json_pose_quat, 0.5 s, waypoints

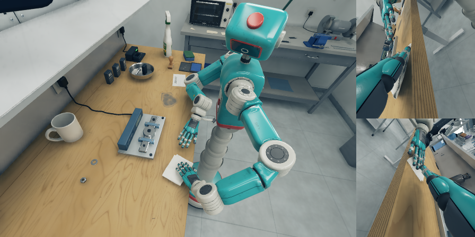R 184 212 988, 9 22 -97, 28 93 24, 20, tips 37 69 49, 18 96 63, 3 101 67, -12 97 63, -27 81 56. L 168 382 961, 22 -5 -97, -43 89 -15, 20, tips 37 -69 49, 18 -96 63, 3 -102 66, -12 -97 63, -26 -81 56. Camera 201 623 1550, 7 -68 -73, -98 -17 6
{"right": {"position": [0.184, 0.212, 0.988], "rotation": [0.029, 0.144, 0.982, 0.116], "gripper": 0.020, "thumb": [0.037, 0.069, 0.049], "index": [0.018, 0.096, 0.063], "middle": [0.003, 0.101, 0.067], "ring": [-0.012, 0.097, 0.063], "little": [-0.027, 0.081, 0.056]}, "left": {"position": [0.168, 0.382, 0.961], "rotation": [0.100, -0.227, 0.967, -0.052], "gripper": 0.020, "thumb": [0.037, -0.069, 0.049], "index": [0.018, -0.096, 0.063], "middle": [0.003, -0.102, 0.066], "ring": [-0.012, -0.097, 0.063], "little": [-0.026, -0.081, 0.056]}}

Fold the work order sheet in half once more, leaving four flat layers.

{"right": {"position": [0.196, 0.222, 0.973], "rotation": [0.018, 0.165, 0.980, 0.106], "thumb": [0.037, 0.069, 0.050], "index": [0.017, 0.096, 0.063], "ring": [-0.012, 0.097, 0.064]}, "left": {"position": [0.191, 0.389, 0.962], "rotation": [0.101, -0.227, 0.967, -0.050], "gripper": 0.018, "thumb": [0.036, -0.069, 0.049], "index": [0.017, -0.094, 0.065], "middle": [0.002, -0.100, 0.069], "ring": [-0.012, -0.098, 0.063]}}
